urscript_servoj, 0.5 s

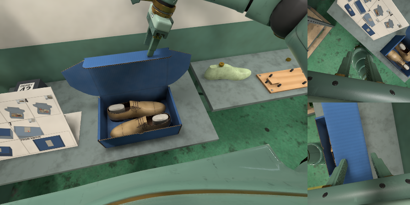R joints 93 26 -90 75 132 -91 -16, 536 -86 353, 0 34 -94, 100 0 -1, 56. L joints 50 128 -34 129 148 -97 -107, 234 456 482, 17 1 -99, 49 -87 7, 30. Torso joints 504. Base. Head -12 57. Camera 92 -14 678, 53 -11 -84, -20 -98 0
servoj([1.6204, 0.4587, -1.5627, 1.3007, 2.2985, -1.5924, -0.2775]) # right
rq_move(125) # right
servoj([0.8733, 2.2295, -0.5852, 2.2557, 2.5858, -1.6890, -1.8699]) # left
rq_move(185) # left
set_torso([0.504])
set_base([0.000, 0.000, 0.0000])
set_head([-0.2022, 0.9997])

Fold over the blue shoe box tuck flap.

servoj([1.5931, 0.4594, -1.5626, 1.3045, 2.2581, -1.5621, -0.2949]) # right
rq_move(128) # right
servoj([0.8704, 2.2274, -0.5832, 2.2536, 2.5859, -1.6895, -1.8692]) # left
set_base([0.000, 0.000, 0.0002])
set_head([-0.2046, 0.9982])
